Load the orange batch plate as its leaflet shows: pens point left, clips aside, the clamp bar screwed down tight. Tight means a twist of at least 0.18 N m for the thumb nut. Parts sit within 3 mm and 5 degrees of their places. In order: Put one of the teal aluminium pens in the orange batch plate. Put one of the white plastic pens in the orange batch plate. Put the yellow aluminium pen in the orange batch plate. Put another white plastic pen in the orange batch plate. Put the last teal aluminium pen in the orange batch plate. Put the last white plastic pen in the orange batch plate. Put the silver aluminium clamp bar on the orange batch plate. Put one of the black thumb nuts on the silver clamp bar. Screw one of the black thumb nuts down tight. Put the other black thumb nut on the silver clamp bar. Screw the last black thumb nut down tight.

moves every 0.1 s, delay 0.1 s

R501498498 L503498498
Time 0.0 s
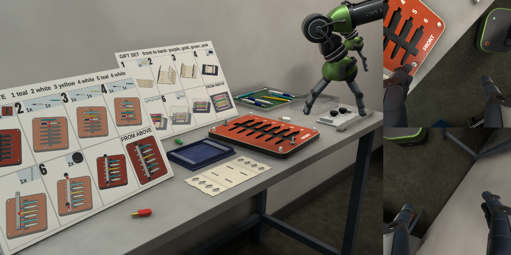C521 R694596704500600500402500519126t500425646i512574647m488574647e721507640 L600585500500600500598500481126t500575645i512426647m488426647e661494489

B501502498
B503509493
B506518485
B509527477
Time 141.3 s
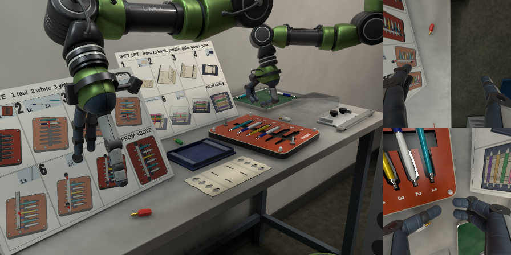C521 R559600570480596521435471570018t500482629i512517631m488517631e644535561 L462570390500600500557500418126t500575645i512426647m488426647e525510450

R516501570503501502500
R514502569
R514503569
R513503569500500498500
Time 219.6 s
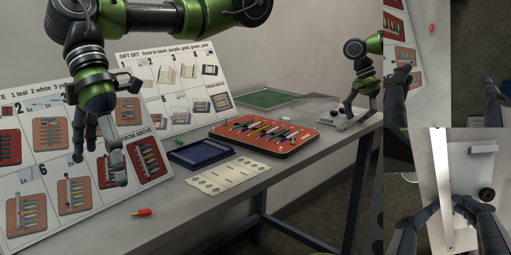C521 R646611564489599511431485571022t500479646i512516647m488519648e710519534 L462570389500600500557500418126t500575645i512426647m488426647e525510450

R502503500499500499500m500493499
Ri500499500m500492499
hold
Rm500494500
Rm500493499
hold
R502502499
R501499499m500493499
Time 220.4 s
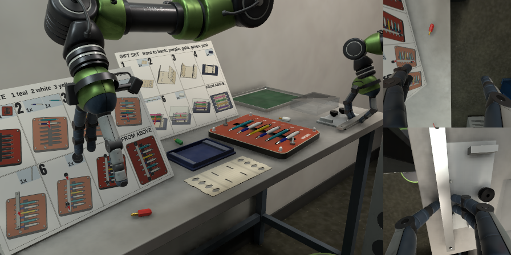C521 R646611564490599511431485571020t500478646i512515647m488516647e710519534 L462570389500600500557500418126t500575645i512426647m488426647e525510450

R502496499m500493499
R502494500t500510496i500493497m500493497
R502491500t500518493i500486495m500488495
R502490500t500525489i500482493m500484492
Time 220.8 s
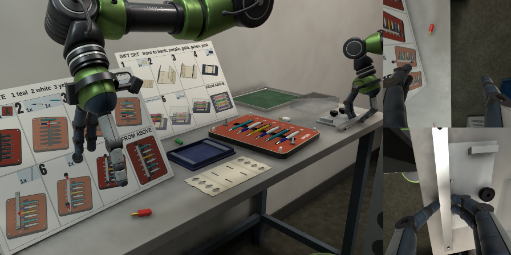C521 R646610564490599510431486571018t500479646i512515647m488513647e710519534 L462570390500600500557500418126t500575645i512426647m488426647e525510450

R501489500t500518492i500486494
R500489500t500517493i500482492m500482491
R501491500t500514494i500480490m500480490
hold
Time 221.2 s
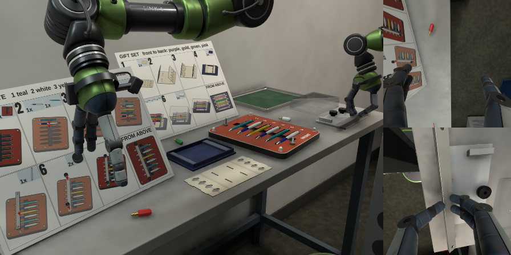C521 R646607564490599510431486571009t500487642i512513647m488513647e711519533 L462570389500600500557500418126t500575645i512426647m488426647e525510450

hold
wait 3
R500500501
R500500502
Rt500513495m500479490
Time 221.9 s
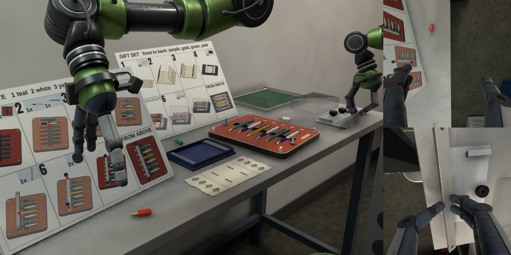C521 R646606564490599510431486571009t500487642i512513647m488513647e711518533 L462570389500600500557500418126t500575645i512426647m488426647e525510450

hold
hold
R498500498
R494500493501499500500
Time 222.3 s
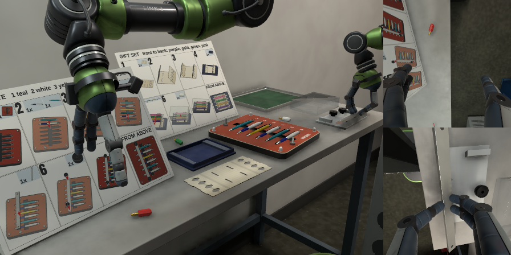C521 R646606564490599510431486571009t500487643i512513647m488512647e711518533 L462570389500600500557500418126t500575645i512426647m488426647e525510450

R487500486502499501500
R482501480503499502500
R477502474504499503500
R474502470505498503500
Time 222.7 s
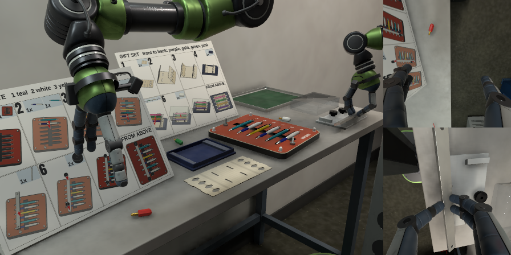C521 R643606561490599512430484570009t500487643i512513647m488512647e714519544 L462570389500600500557500418126t500575645i512426647m488426647e525510450

R472501467505498503500
R473501466506498503500
R475503467506499504500
R478505471505499504500
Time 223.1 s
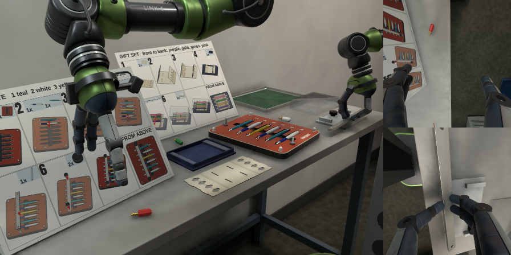C521 R634606552487597518430478568009t500487643i512513647m488512647e710523567 L462570390500600500557500418126t500575645i512426647m488426647e525510450

R483506477504499503500t500513495i500480489m500479489
R488506483
R493505489
R497504494
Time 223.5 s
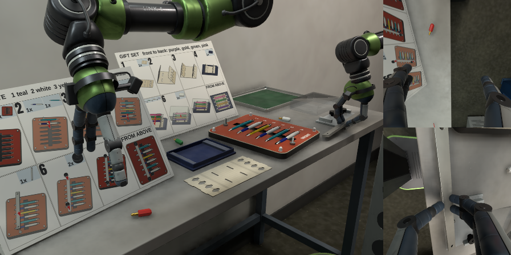C521 R627608544484596524430472565009t500486643i512512647m488512647e700526576 L462570390500600500557500418126t500575645i512426647m488426647e525510450

R498503498
hold
hold
hold
